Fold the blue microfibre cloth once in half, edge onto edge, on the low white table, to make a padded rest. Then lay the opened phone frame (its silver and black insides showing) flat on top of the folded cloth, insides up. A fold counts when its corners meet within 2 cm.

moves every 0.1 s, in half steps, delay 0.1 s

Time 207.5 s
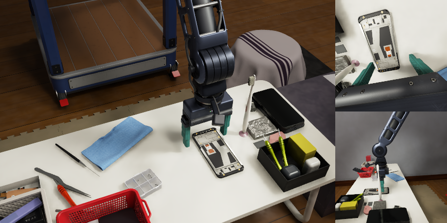C542 R523674416500600500408500460096e487518486

R539498459500498500500
R536506465
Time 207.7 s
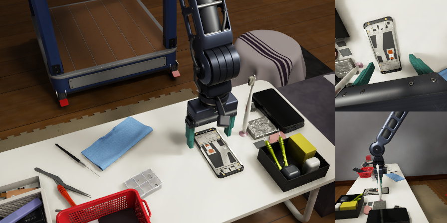C542 R526673413500600500408500460096e487519487

R524506477
hold
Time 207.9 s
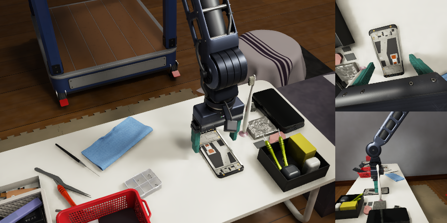C542 R529673410500600500409500459096e487524487

hold
hold
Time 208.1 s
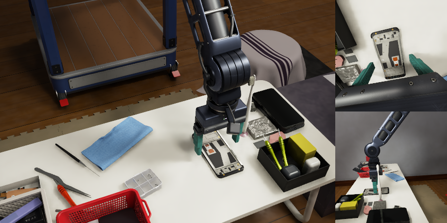C542 R530674409500600500409500459096e486527488

hold
R500514498500502500500
R500528498500504500500
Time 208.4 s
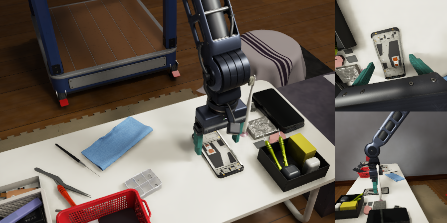C542 R530674409500600500409500459096e486527488

R498534500
R500526500
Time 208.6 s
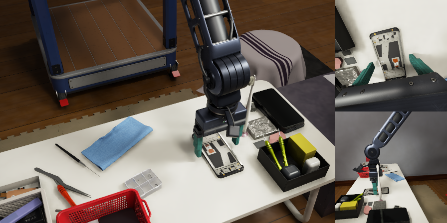C542 R530676409500600500408500460096e486530488

hold
hold
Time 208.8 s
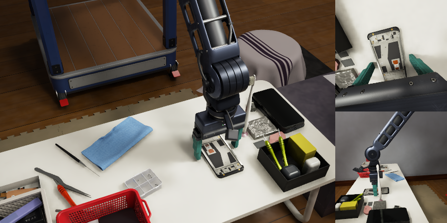C542 R530678409500600500408500461096e485534489

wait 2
R500500500500500500464
hold
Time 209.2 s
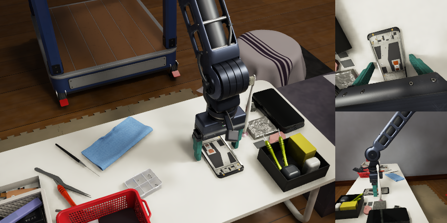C542 R530679409500600500408500461096e485535489

hold
hold
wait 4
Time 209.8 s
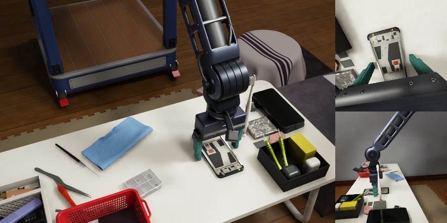C542 R530679409500600500408500461096e485535489

hold
hold
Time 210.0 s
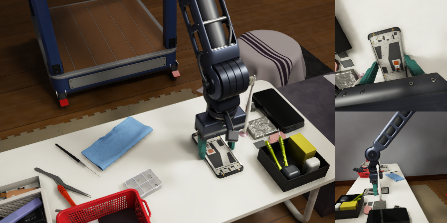C542 R530679409500600500408500461073e485535489

R500494500
R500482500
R494466501
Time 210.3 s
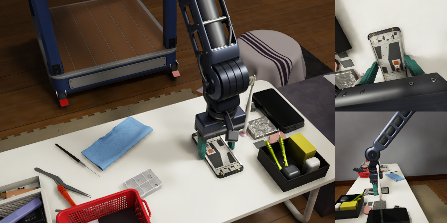C542 R530679409500600500408500461073e485535489

R486450502
R481450503
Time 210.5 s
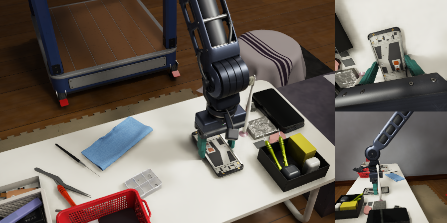C542 R530677409500600500408500461073e485532489

R486464502
hold
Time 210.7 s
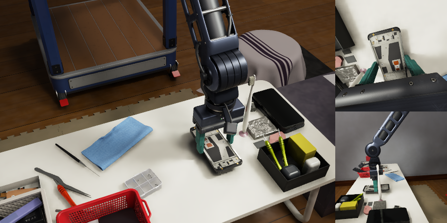C542 R528672409500600500408500461073e486524487

hold
hold
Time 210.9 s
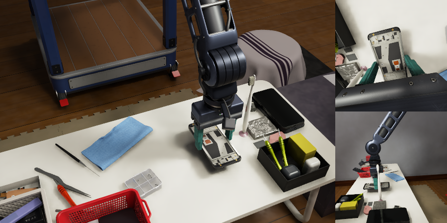C542 R527670410500600500408500461073e486521486

hold
R479500503500514500500
R455498505500530500500
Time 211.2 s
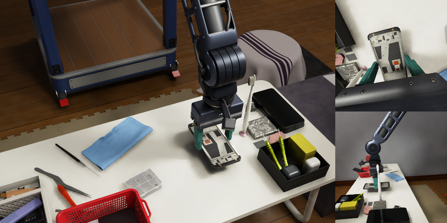C542 R527670410500600500408500461073e486521487

R428496507500542500500
R416494509500546500500
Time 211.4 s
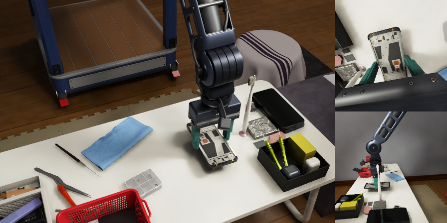C542 R525671410500600500406500467073e486520486

R409496512500548500500
R407496512500548500500
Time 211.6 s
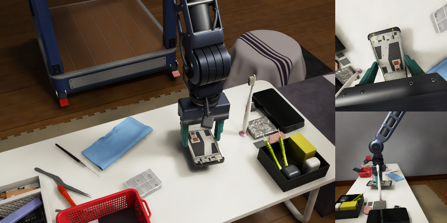C542 R518670411500600500402500480073e485515484

R405498512500548500500
R403496510502546500500
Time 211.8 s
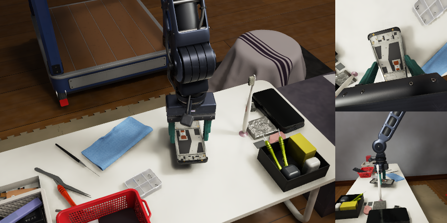C542 R510670412500600500400500494073e483511482

R405496512502546500500
R405496512500546500500
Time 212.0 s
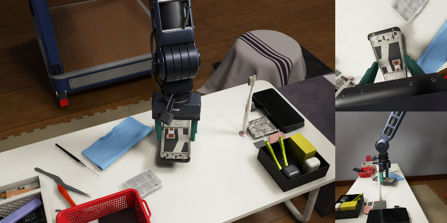C542 R502670413500600500400500507073e481508481

R405496512500546500500
R405496514500546502500
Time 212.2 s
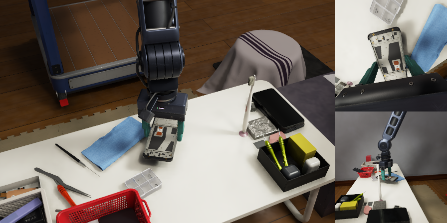C542 R494669414500600500402500521073e478505479

R405496512502546500500
R407498512500546500500
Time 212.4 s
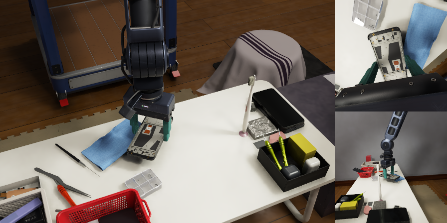C542 R486669415500600500406500534073e475502477

R407508512500546500500
R415518511500544500500
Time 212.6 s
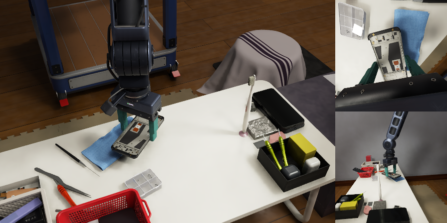C542 R478669416500600500411500546073e471500475

R438534509500532500500
R463544504
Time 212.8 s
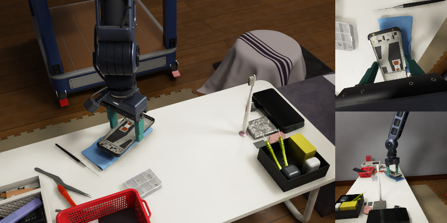C542 R471670417500600500418500557073e468499473

R486540502
R496530501
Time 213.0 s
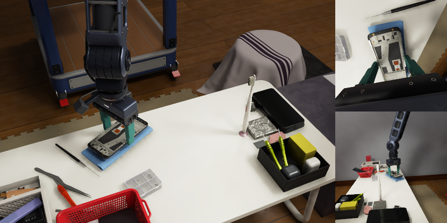C542 R467674417500600500422500563073e466502472

hold
hold
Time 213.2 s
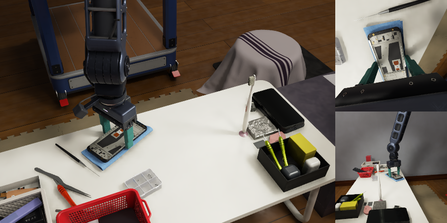C542 R466677417500600500423500563073e465505472

hold
R500500500
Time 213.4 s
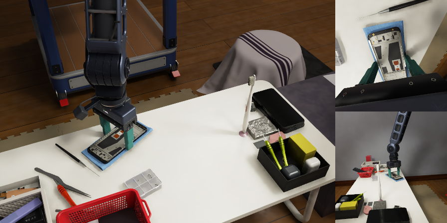C542 R466677418500600500423500563073e465506472

hold
hold
R500500500500500500513
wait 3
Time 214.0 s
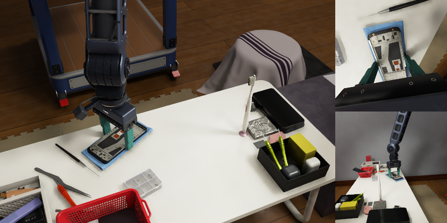C542 R466677418500600500423500563073e465506472

hold
hold
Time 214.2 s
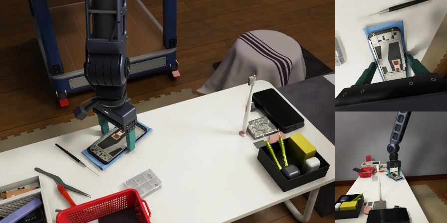C542 R466677418500600500423500563086e465506472

R500490500
R500474500
R500444502
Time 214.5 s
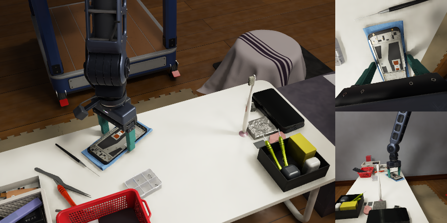C542 R466677418500600500423500563086e465506472

R497414508
R495392519
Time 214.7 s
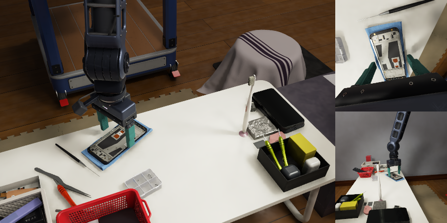C542 R466672418500600500423500563086e465502472

R489388535
R488410537
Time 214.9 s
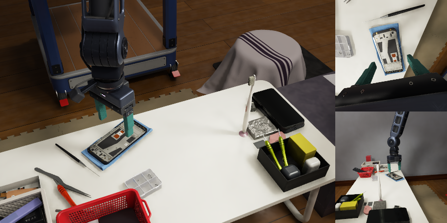C542 R466663419500600499423501563086e465493472

R492444527
hold
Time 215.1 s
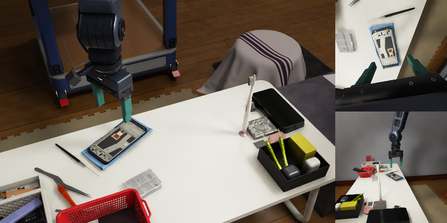C542 R465655423500600499423501563086e465483473

hold
hold
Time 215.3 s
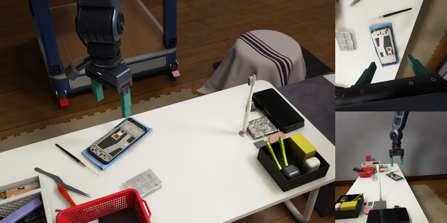C542 R464654424500600500423501563086e464480473

hold
hold
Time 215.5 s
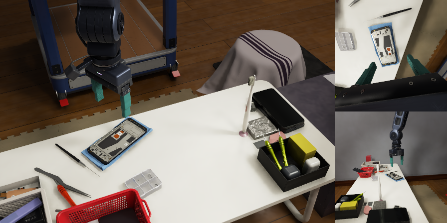C542 R464654424500600500423500563086e465480473

hold
hold
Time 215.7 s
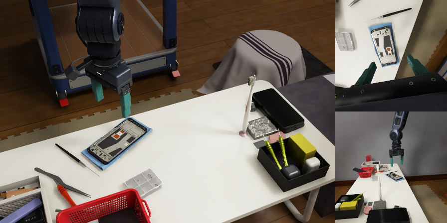C542 R464654424500600500423500563086e465480473

hold
hold
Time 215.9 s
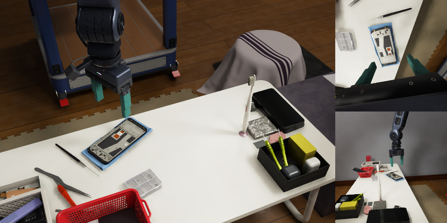C542 R464654424500600500423500563086e465480473

hold
hold
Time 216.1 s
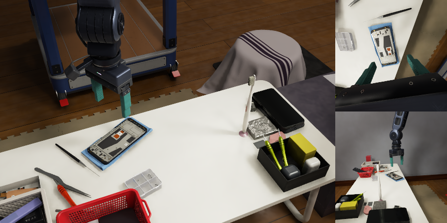C542 R464654424500600500423500563086e465480473

done
